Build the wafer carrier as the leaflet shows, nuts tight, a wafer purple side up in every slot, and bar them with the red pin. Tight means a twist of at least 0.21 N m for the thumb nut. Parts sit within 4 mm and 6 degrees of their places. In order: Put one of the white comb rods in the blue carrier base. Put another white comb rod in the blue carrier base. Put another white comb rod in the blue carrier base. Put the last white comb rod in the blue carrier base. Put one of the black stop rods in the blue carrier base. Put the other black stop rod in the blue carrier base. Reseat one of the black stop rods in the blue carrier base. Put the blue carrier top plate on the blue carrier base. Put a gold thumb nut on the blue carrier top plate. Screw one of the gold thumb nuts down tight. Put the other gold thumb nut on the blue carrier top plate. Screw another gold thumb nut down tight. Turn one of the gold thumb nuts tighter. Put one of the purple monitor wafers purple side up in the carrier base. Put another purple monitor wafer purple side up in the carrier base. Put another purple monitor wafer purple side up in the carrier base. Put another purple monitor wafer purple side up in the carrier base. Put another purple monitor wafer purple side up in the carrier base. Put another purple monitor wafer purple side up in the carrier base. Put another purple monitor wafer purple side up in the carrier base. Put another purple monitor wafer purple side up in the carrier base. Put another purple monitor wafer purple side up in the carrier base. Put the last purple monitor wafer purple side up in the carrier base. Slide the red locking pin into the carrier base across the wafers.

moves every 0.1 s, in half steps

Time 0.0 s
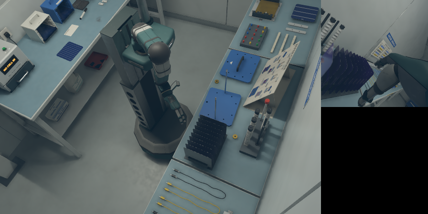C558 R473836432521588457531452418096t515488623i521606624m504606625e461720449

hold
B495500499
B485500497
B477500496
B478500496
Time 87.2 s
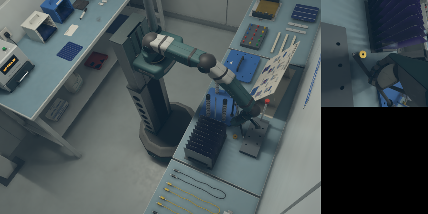C558 R559876436531590532406534495005t516538623i523558624m506556624e513762464

R500476500
R500488500
hold
hold
hold
R500492500499500499500
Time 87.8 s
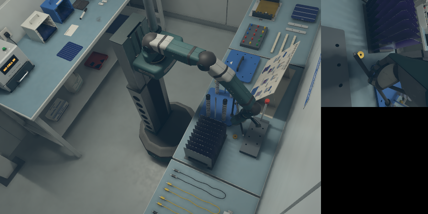C558 R559873436531590532406534495004t515538623i524558624m506556624e513760464

R503482503498498496500
R507466504495496490500
R510452509492494485500
R513440512489492479500
R518434516486490474500
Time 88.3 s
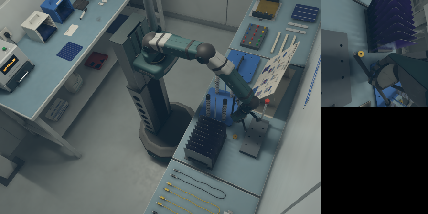C558 R562864438539588528410543489004t515538623i524558624m506556624e512745467

R518432519483488471500
R517432520481488470500
R515436519483486468500
R514440520481486470500
R511448521484488473500
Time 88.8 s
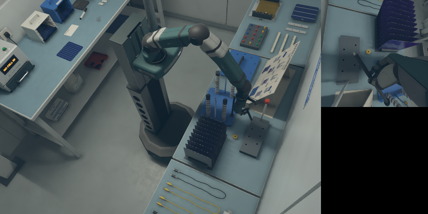C558 R567847442559578520427562470004t515538623i524558624m506556624e505723475

R510456519484490475500
R507466517487490478500
R504472514489492482500
R502476513491492486500
R502476513491492486500
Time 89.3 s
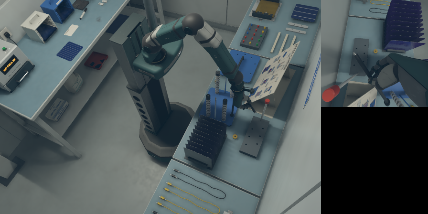C558 R569837446571569517442570457004t515538623i524558624m506556624e500713480

R502478513489492485500
R502476515491492484500
R501474517489490482500
R500472518488488481500
R497470521483486480500
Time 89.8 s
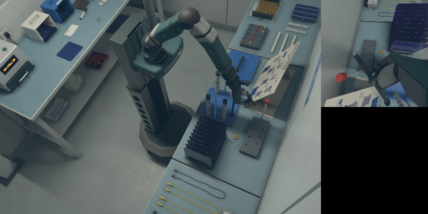C558 R570831450579560516457572445004t515538623i524558624m506556624e496707484

R496468526482484478500
R495466527480484477500
R492464530477482477500
R489466530475480477500
R489468530475480477500
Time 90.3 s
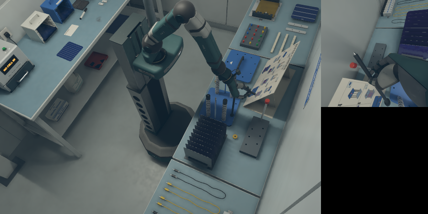C558 R568821457586547519481565426004t515538623i524558624m506556624e491701489

R488472532473480479500
R488476532473480482500
R485480532472480483500
R485482532471480482500
R483488531469482483500
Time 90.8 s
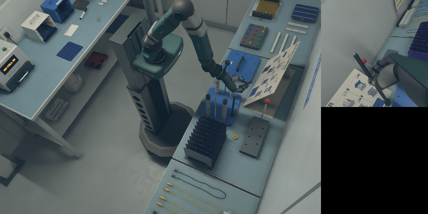C558 R565815465589538524504545411004t515538623i524558624m506556624e491700491

R485494529469482486500
R485504529468482488500
R485514529468484488500
R486526528471486488500
R487536523475488489500
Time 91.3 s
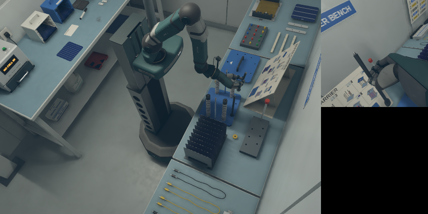C558 R561816472589536527522517404004t515538623i524558624m506556624e499708489

R490544520480490493500
R492550515484492494500
R494564510487494497500
R495576509490496496500
R496574507494498498500
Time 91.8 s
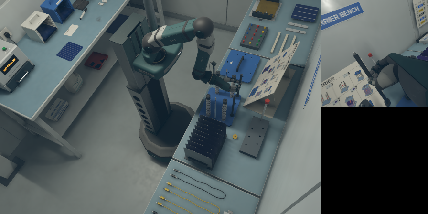C558 R559831476589536527528502404004t515538623i524558624m506556624e513727484

R499564504496498499500
R499544501
R497528500i498489497m500490495
R497512500500500500500
R500504500
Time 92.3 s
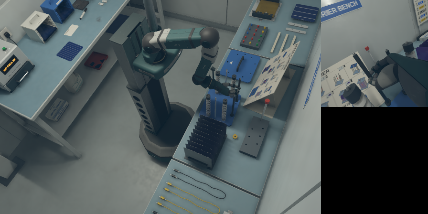C558 R558842476589536527529500404004t515538623i524558625m506556624e518739483

hold
hold
hold
R497506500501500499500
R497516500503502497500
R497524500504502496500
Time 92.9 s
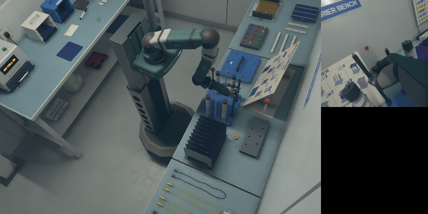C558 R558843476590535527529500404004t515538623i524558625m506556624e519741482

R497528500
R499524499
R499518499501500499500
hold
hold
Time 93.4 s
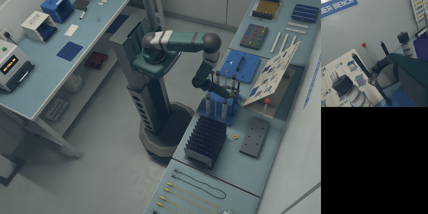C558 R558848476591532527528501404004t515538623i524558625m506556624e520748482

R500500500500500500500
hold
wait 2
R500502500t503517494i498489495
R500504500
R501508499
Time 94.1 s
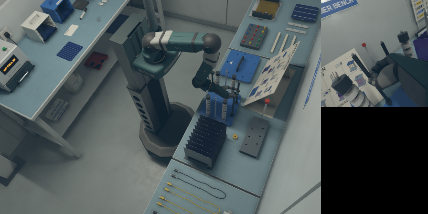C558 R558849476591532527528501404004t515537623i524557625m507556624e520749482

R500508500
R499510499
R500500500
Rt501519492m499491495
Rt501513494i499494498m500497499
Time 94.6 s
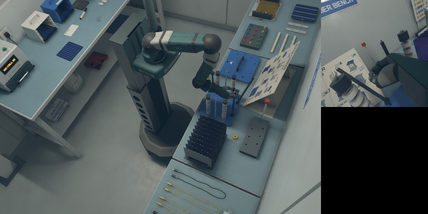C558 R558849476591532527528501404000t517544621i523553623m506549621e521749482

hold
hold
Rt501513495m499496499
Ri498493498
Rt500511496
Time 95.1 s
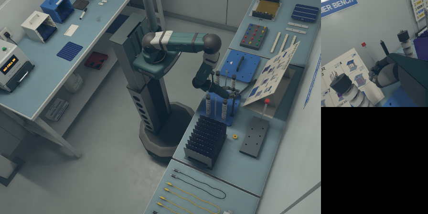C558 R558849476591532527528501404000t517546621i524554624m506549622e521749482

Rt498496503i500499501m501501503
Ri501499501
R499488499t498498502i501498501
R497470500t499499500i499500500m500501501
R500440500t499503499i499498499m500499500
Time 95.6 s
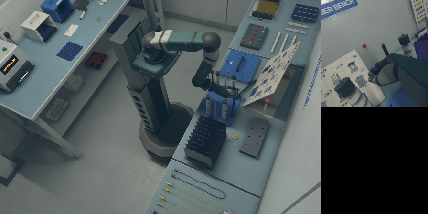C558 R558845476591533527528501404000t516542624i524553625m506550625e520746482

R501414501
R500398500t499504499
R500400500
R498422490500502503500t499503499
R494450479499504507500t499502499
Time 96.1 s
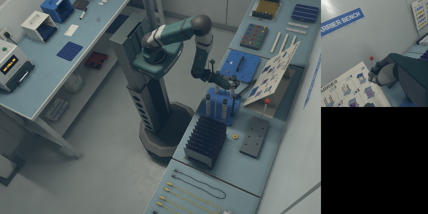C558 R557823475590534526527501404000t516543624i524553625m506549625e510721485

R484474451497510519500t499499499i500501500m500502500
R473486425496514529500t498492500i500507500m500510500
R456492408494516534500t498486501i501511501m500513501
R445494403494516537500t499487501i500511500m500514501
R435494405494516537500
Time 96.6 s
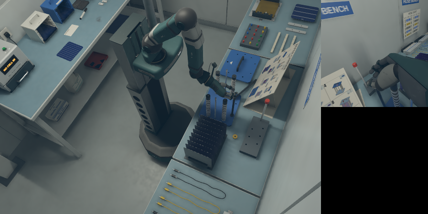C558 R547821455580558513514503401019t515530625i524564625m506564626e493706481

R426494408495514536500m500504500
R420496413496514534500
R413498417498514533500
R408498423498512530500
R404496428499512528500
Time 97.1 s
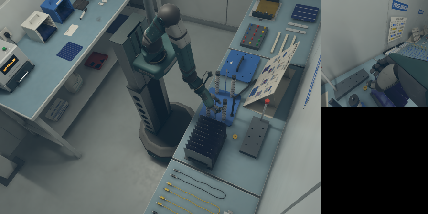C558 R525821434562578504502503400023t515528624i524566625m506566626e475696479

R400496435500512527500
R396498440499512526500
R393498443500512524500
R390498446501512523500
R389498450501514520500
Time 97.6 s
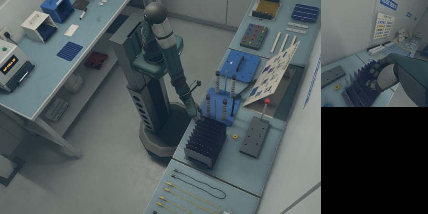C558 R499820421545589499491504401023t515528624i524566625m506566626e462692478

R387498456501514520500
R384498459503514518500
R383496460503514518500
R382498465502514515500
R382498467502516515500
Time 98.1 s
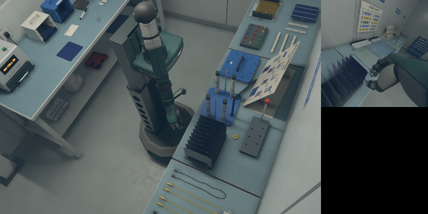C558 R470820412531595497478504403023t515528624i524566625m506566626e451690479

R381496469504516514500
R379496470504516514500
R379496473505516512500
R378498475504516511500
R377498476504516511500
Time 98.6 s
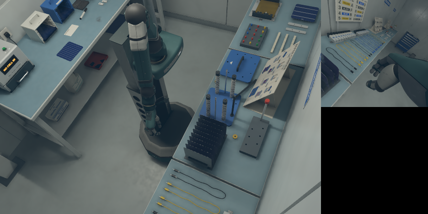C558 R441819405521598497464505407023t515528624i524566625m506566626e441690478

R377496479505516510500
R376496481505516510500
R377498482505516510500
R377498482503516508500
R376496483505514507500
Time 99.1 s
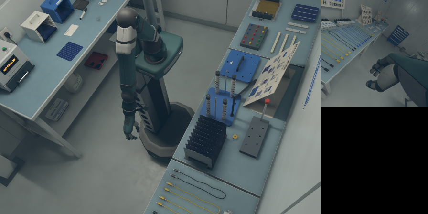C558 R411818401515599499451507413023t515528624i524566625m506566626e432692476

R376496486505514507500
R379496486505514507500
R413498490
R459500495
hold
